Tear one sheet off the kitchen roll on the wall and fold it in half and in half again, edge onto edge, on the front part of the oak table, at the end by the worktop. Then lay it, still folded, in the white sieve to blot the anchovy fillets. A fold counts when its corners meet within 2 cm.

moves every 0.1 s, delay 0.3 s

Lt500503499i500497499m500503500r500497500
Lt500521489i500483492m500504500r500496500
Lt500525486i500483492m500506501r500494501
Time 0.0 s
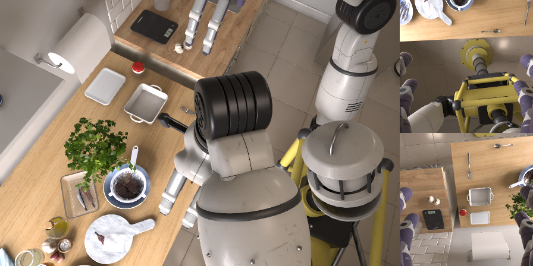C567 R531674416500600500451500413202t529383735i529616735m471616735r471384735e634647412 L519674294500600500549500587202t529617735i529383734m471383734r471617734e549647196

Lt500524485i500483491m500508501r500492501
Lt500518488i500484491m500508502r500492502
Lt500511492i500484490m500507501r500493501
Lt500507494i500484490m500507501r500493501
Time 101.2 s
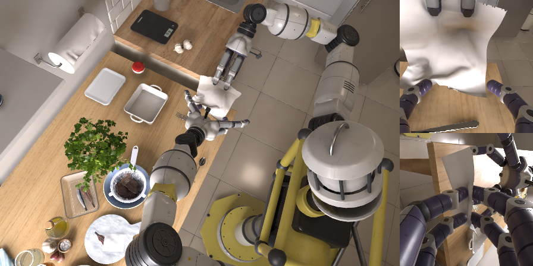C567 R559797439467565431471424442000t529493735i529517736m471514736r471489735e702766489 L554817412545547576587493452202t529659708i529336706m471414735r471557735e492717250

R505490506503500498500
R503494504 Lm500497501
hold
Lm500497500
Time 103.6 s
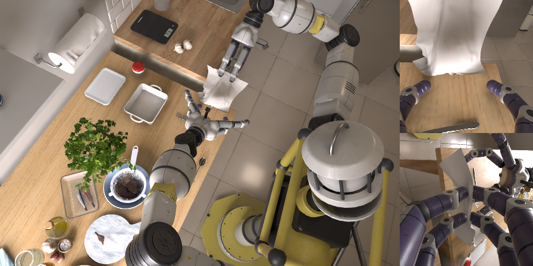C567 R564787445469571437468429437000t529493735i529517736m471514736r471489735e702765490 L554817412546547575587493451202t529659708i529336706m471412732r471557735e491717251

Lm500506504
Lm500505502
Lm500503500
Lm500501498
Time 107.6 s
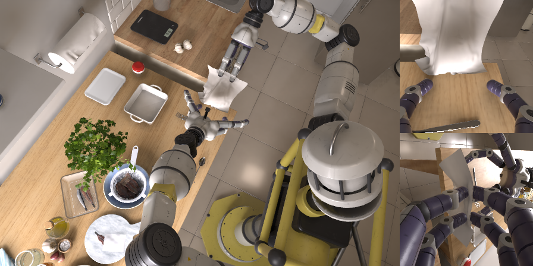C567 R564787445469571436468429437000t529493735i529517736m471514736r471489735e702764490 L553817412545547576588494452202t529659708i529336706m471416736r471557735e491717250

Lm500494496
Lm500495496
Lm500496498
Lm500498500
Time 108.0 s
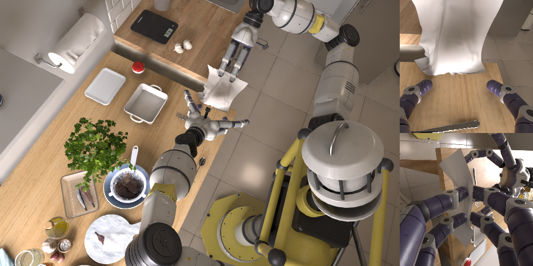C567 R564787445469571436468429437000t529493735i529517736m471514736r471489735e702765490 L554817412545547576587494452202t529659708i529336706m471414734r471557735e491717250

Lm500503503
Lm500506504
Lm500506504
Lm500506504
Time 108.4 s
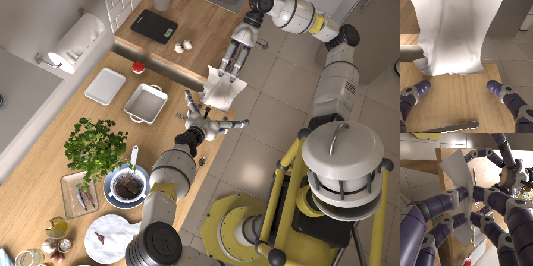C567 R564787445469571436468429437000t529493735i529517736m471514736r471489735e702765490 L554817412546547576587493451202t529659708i529336706m471412732r471557735e492717251

hold
Lm500503501
Lm500501498
Lm500495497
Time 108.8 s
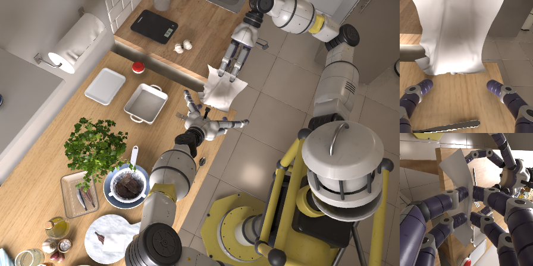C567 R564787445469571436468429437000t529493735i529517736m471514736r471489735e702765490 L553817412545547576588494452202t529659708i529336706m471416737r471557735e491717250

Lm500494496
Lm500494496
Lm500496497
Lm500498500
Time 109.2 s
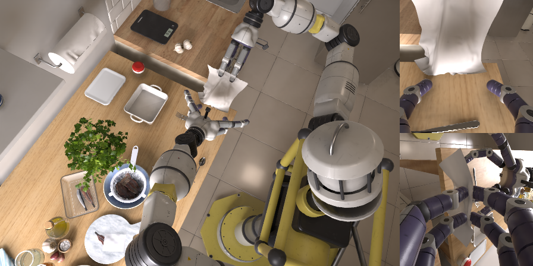C567 R564787445469571436468429437000t529493735i529517736m471514736r471489735e702765490 L554817412545547576587494452202t529659708i529336706m471415735r471557735e491717250

Lm500502503
Lm500506504
Lm500506504
Lm500506504
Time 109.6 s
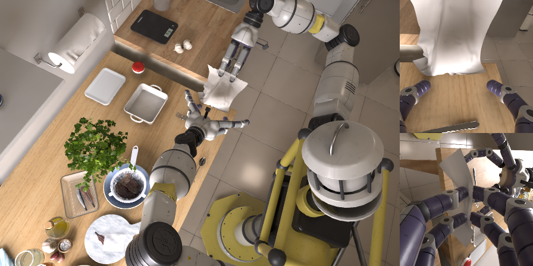C567 R564787445469571436468429437000t529493735i529517736m471514736r471489735e702765490 L554817412546547576587493451202t529659708i529336706m471412732r471557735e492717251

hold
Lm500503501
Lm500502498
Lm500497497
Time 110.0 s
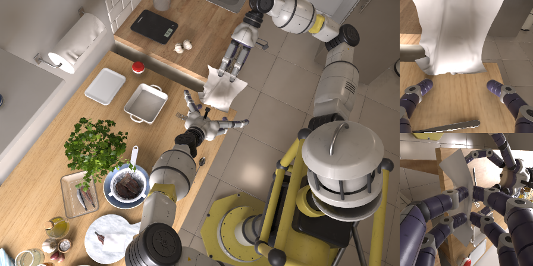C567 R564787445469571436468429437000t529493735i529517736m471514736r471489735e702764490 L553817412545547576588494452202t529659708i529336706m471416736r471557735e491717250

Lm500494496
Lm500495497
Lm500497498
L499498498499498499500m500499500
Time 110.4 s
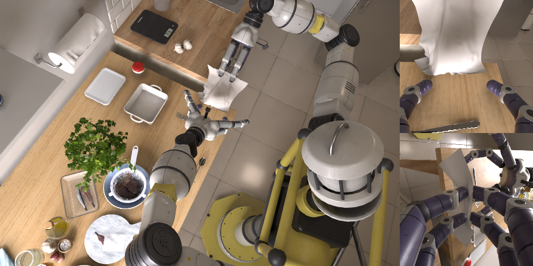C567 R564787445469571436468429437000t529493735i529517736m471514736r471489735e702765490 L554817412545547576587494452202t529659708i529336706m471414734r471557735e491717250

L498491495500496501500m500502503
L494482488501496502500m500504503
L487477481502497503500m500503502
R500500501498500501500 L479477475502498503500m500501500
